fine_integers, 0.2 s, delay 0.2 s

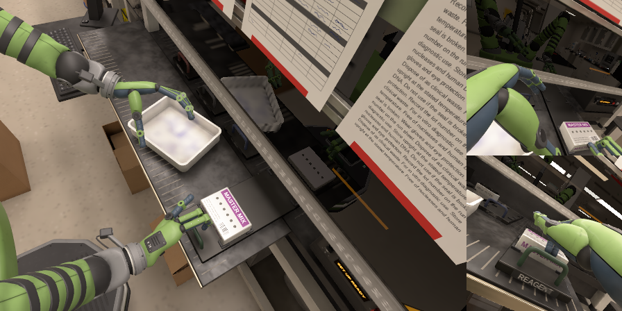R 611 -260 1029, 60 0 -80, 80 1 60, 0, tips 73 112 91, 22 79 121, 4 84 130. L 654 -43 1194, 17 -80 -57, -98 -7 -20, 118, tips 15 27 141, 23 -110 144, 6 -110 144. Camera 525 -479 1725, 36 45 -82, 85 -52 10
61118,-26001,102887,18412,18637,6175,0,7307,11186,9137,2196,7931,12096,435,8413,12954,65366,-4297,119358,16862,-17355,10712,11810,1517,2749,14093,2311,-11018,14383,612,-11028,14370

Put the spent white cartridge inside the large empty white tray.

56229,-26796,104052,16768,21365,6326,0,7307,11181,9140,2195,7980,12143,432,8398,12949,68339,-14793,114802,19118,-18663,7496,11810,1511,2746,14094,2316,-11017,14383,614,-11025,14371
